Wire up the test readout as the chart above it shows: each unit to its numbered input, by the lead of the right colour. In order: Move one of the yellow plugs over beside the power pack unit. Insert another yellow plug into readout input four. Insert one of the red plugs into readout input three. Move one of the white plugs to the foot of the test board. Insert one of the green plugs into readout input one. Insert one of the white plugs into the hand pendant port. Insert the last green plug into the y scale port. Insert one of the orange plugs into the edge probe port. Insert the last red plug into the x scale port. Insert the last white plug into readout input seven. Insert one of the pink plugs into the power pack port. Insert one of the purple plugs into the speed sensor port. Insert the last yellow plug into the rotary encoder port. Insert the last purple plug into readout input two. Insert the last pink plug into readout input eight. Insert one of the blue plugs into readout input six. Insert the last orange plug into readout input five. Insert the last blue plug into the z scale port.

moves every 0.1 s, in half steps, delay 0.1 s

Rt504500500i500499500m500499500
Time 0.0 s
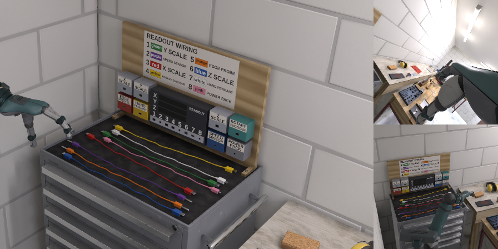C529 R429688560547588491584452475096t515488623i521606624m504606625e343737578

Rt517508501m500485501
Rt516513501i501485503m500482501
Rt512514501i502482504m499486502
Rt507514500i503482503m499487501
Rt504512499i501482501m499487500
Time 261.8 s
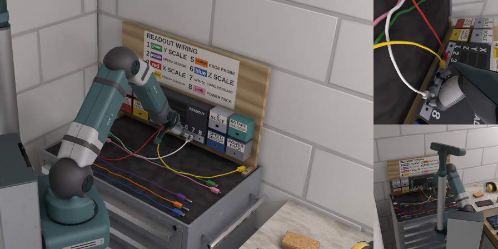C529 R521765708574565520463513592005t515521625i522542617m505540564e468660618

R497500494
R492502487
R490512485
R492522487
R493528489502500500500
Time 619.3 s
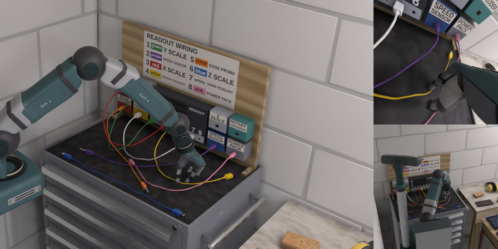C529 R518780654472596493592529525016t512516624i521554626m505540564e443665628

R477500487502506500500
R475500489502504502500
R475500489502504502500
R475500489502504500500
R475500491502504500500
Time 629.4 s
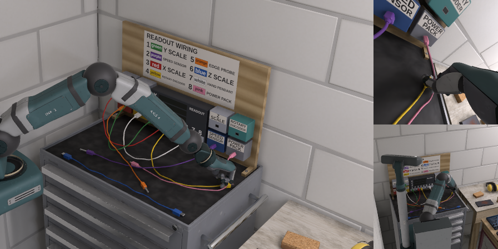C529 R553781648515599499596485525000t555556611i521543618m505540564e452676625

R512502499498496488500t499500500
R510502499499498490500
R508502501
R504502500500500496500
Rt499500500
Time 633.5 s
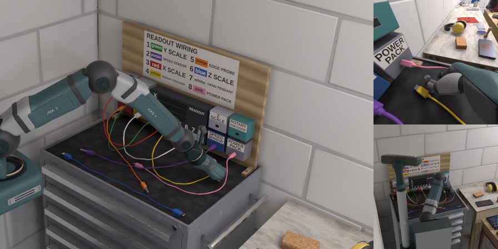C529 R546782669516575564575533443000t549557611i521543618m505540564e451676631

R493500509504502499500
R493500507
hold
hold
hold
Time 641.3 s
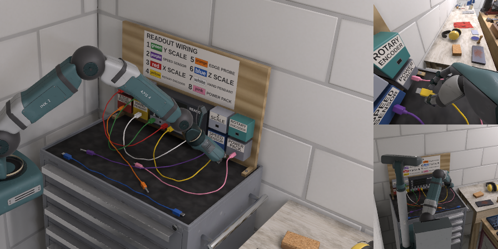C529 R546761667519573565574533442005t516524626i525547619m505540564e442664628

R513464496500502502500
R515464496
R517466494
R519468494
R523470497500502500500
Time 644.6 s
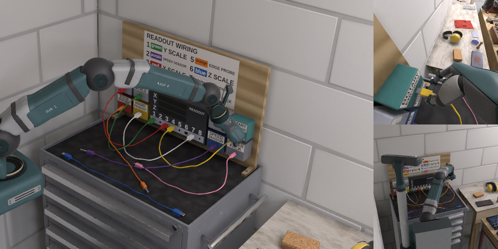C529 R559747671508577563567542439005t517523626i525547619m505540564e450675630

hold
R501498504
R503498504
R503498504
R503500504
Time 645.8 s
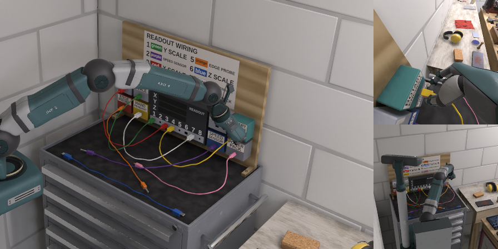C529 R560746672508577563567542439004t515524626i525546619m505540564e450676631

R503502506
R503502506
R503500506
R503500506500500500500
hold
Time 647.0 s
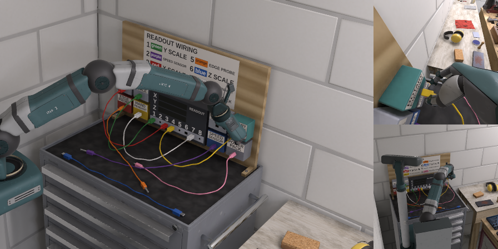C529 R560746673508577563567542440004t515524626i525546619m505540564e451677631

R505502511
R504502513
R506502513
hold
Rt503515497i497495499
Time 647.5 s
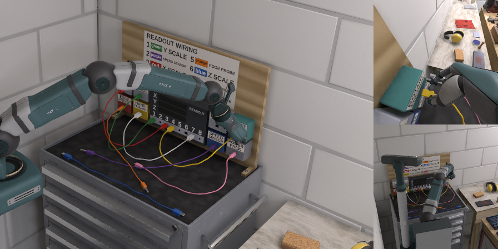C529 R561746673508577563567543440004t514524626i524546618m505540564e451677632

R503502510i497496499
Ri497496499
R503504508500500500500i497494498
Rt507513498
Rt508513498i497492496
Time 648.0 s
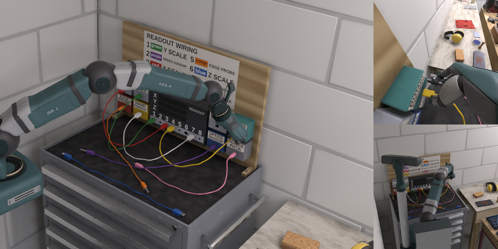C529 R561746674508577563567543440003t511526625i524548621m505540564e451677632

R503504510
R504504513
R504504513
R506504513
R506504515
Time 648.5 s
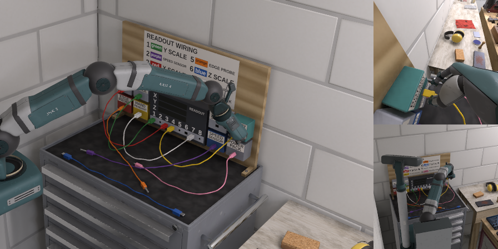C529 R561746675508577564567543440003t511525626i523547620m505540564e452678632

R506504513
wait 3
R505504511
hold
R507504511
R506504513
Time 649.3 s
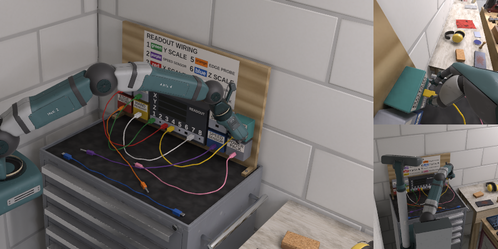C529 R561746675508577564567543440004t511525626i523547620m505540564e452679632

hold
R507504511
hold
hold
R505502509
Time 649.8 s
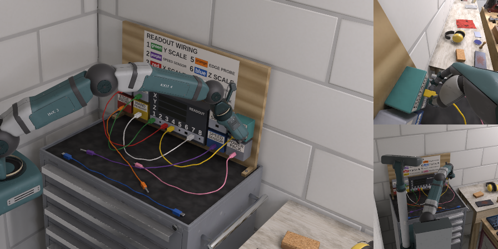C529 R562746675508577564567543440004t510525626i523547620m505540564e452680633

R503502506
R501502504
R500502502
R500502500
R498502500
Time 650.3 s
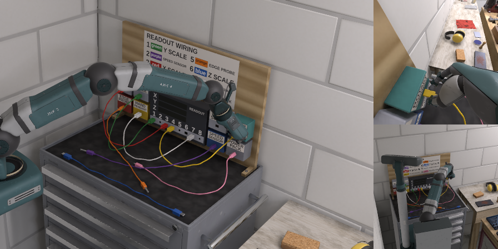C529 R561746675508577563568543440004t512525626i523547620m505540564e452679632

R498500498
R496500498
hold
hold
R500500498
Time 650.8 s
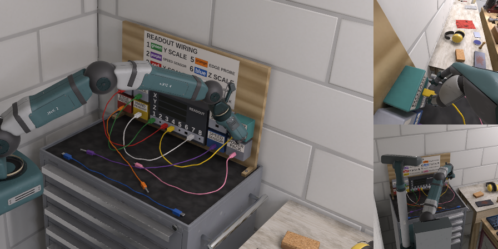C529 R561746675508577563568542440004t513525626i523548621m505540564e451678632

hold
R498500500
hold
Rt500495499i501503502
Rt502489499
Rt505488499i501504502
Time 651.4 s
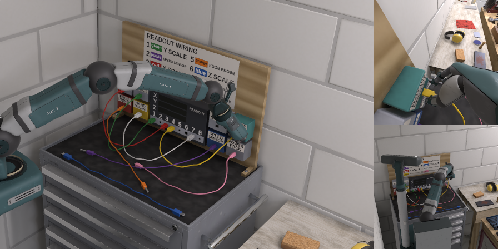C529 R561747674508577563567542440009t514521625i524550622m505540564e451678632

Rt504485499i501503502
Rt499489499i499501501
Rt497498499
Rt498505500i498500501
Rt499507500
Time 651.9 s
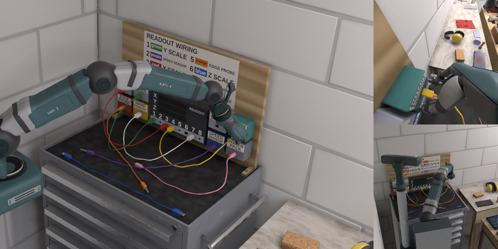C529 R561746674508577563567543440021t515511624i523553624m505540564e451678632

Rt500506500i498501501
Ri498501501
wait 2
Rt500501500
R500498498
R496486487500502502500
R487472476
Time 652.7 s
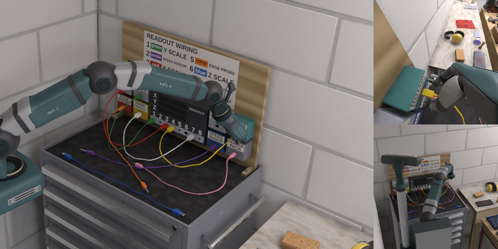C529 R561746674508577563567543439016t515516624i521554626m505540564e451677631

R468462464498502504500
R453456454495500505500
R441456456495496505500
R432462461494494503500
R426476467494492503500
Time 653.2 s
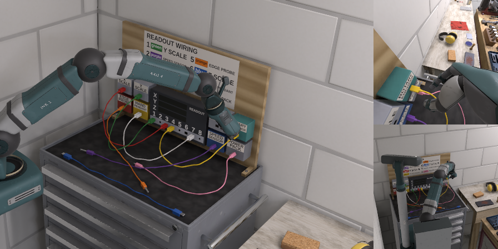C529 R548735663505579561566542438016t515516624i521554626m505540564e440661626

R419488474493490505500
R415496483493490505500
R416498494495490505500
R415502504496490503500
R414504510496488503500
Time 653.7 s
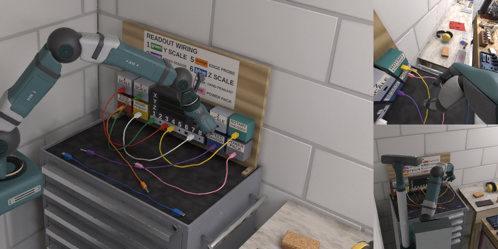C529 R527733658499582557570542442016t515516624i521554626m505540564e423647622

R414506513496488503500
R415506516498488504500
R417506518498486504500
R417506522496486503500
R416506524498484504500
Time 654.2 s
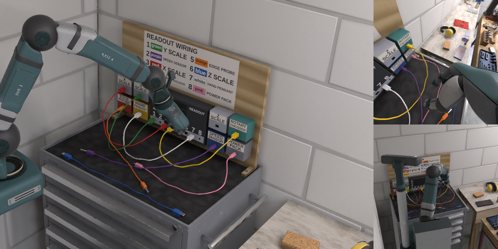C529 R504735662491583554576541449016t515516624i521554626m505540564e408640620

R416506524498484504500
R415508522498484504500
R415508520498484502500
R417508518496482501500
R417510518496480503500
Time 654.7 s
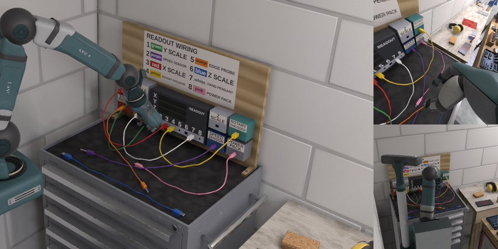C529 R481737666482585550582541460016t515516624i521554626m505540564e394636617

R415512520496480503500
R415512522498478502500
R414514524498476502500
R414514524496476501500
R416516524496474501500
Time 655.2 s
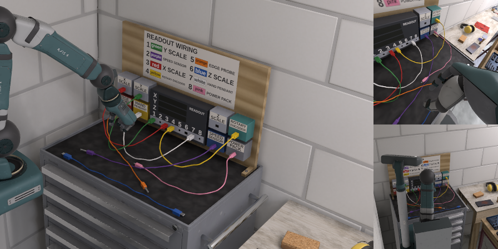C529 R455741670471586541589541478016t515516624i521554626m505540564e383635612

R420516524498474502500
R433514522498478500500
R449510518498484500500
R472504511500492502500
hold
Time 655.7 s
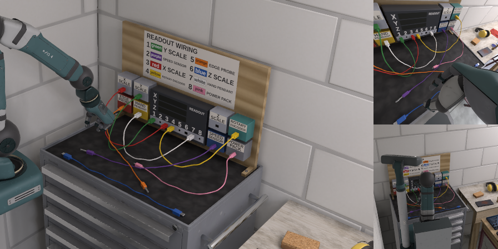C529 R440744674464587534591541492016t515516624i521554626m505540564e378635609

hold
R500500504
B499500501
B495500508
B487500522
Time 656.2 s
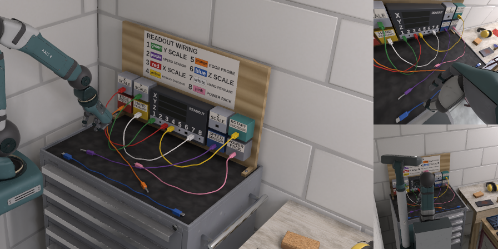C529 R439744674464587534591541492016t515516624i521554626m505540564e378635608

R496498498500498500500 B478499539
R494498497 B469499553
B463498561
B460498568
B459497570
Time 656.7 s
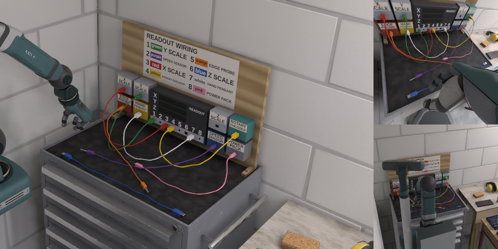C529 R412744673457587525590541512016t515516624i521554626m505540564e366635596

R500500500 B459497568
B462498561
B469498551
B476499540
B485499525
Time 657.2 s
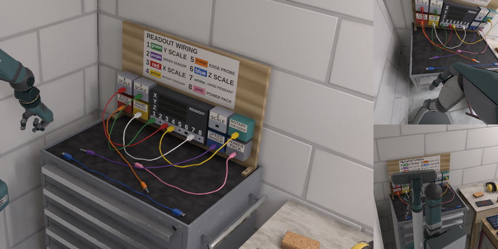C529 R384744665453587516586541531016t515516624i521554626m505540564e356635580

R502500502
R504502502 B499500497
B500500488
B500500481
B500500474
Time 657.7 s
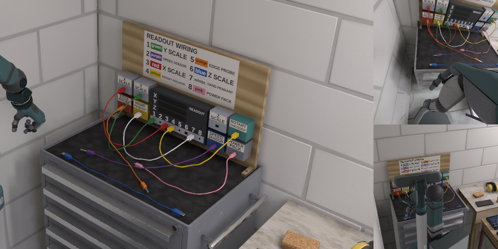C529 R386744663453587516586541530016t515516624i521554626m505540564e356635579

R502500500 B500500467
R502500500500502500500 B501500460
B500500453
B500500447
B500500442
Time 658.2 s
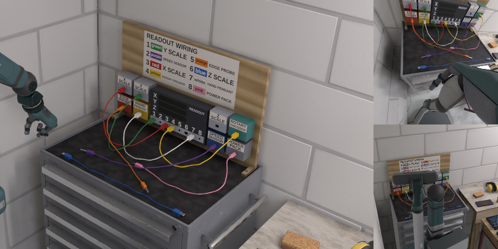C529 R399744658456587523590541517016t515516624i521554626m505540564e357635578

B500500438
R502500500 B500500433
B500500428
B500500424
B500500422
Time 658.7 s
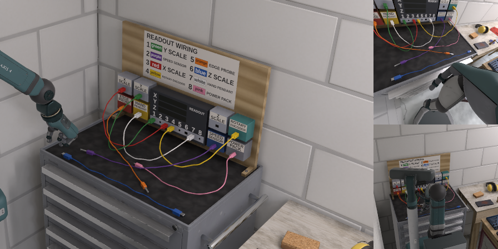C529 R420744643463587533591541494016t515516624i521554626m505540564e360635576

B500500420
B500500417
B500500416
B500500416
B500500416
